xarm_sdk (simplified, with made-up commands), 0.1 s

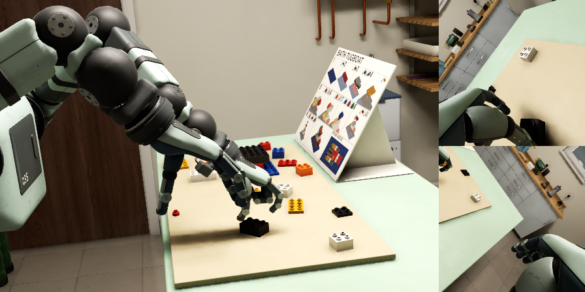R 464 -372 213, 0 0 -100, 98 21 0, 81, tips 13 -10 103, 18 89 104, 3 89 105, -11 90 102. L 554 -33 51, 0 0 -100, -100 -5 0, 32, tips 16 -9 103, 13 -70 94, 5 -37 62, -8 -34 55. Base. Camera 496 -1109 490, 0 96 -27, 100 -2 -8
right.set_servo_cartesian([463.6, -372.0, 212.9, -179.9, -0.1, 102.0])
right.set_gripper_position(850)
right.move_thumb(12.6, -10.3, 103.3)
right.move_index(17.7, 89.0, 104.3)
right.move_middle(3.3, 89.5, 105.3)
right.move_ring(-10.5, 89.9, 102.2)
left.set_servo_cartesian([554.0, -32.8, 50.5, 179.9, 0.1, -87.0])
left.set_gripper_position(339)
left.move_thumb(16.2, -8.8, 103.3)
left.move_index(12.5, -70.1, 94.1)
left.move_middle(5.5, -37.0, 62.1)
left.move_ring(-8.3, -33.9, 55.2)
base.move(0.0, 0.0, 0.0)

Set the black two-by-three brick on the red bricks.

left.set_servo_cartesian([554.1, -33.3, 44.8, 179.9, 0.1, -86.9])
left.set_gripper_position(377)
left.move_thumb(12.4, -3.1, 97.9)
left.move_index(12.5, -67.1, 91.1)
left.move_middle(5.4, -37.0, 62.6)
left.move_ring(-8.3, -33.8, 55.3)
base.move(0.0, 0.1, 0.0)
